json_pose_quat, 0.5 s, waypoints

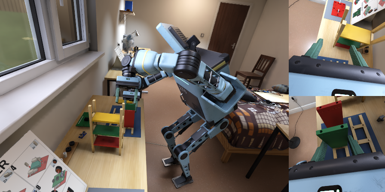R 533 20 85, 24 74 -63, 95 -31 0, 59. L 602 180 241, 22 67 -71, 95 -31 0, 76. Base. Camera 749 785 581, -33 -84 -44, -94 32 10
{"right": {"position": [0.533, 0.020, 0.085], "rotation": [0.252, -0.731, -0.531, -0.347], "gripper": 0.059}, "left": {"position": [0.602, 0.180, 0.241], "rotation": [0.224, -0.748, -0.541, -0.311], "gripper": 0.076}, "base": [0.000, 0.000, 0.000]}

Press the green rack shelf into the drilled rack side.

{"right": {"position": [0.533, 0.020, 0.076], "rotation": [0.249, -0.733, -0.532, -0.342], "gripper": 0.049}, "left": {"position": [0.603, 0.180, 0.240], "rotation": [0.225, -0.748, -0.542, -0.310]}}
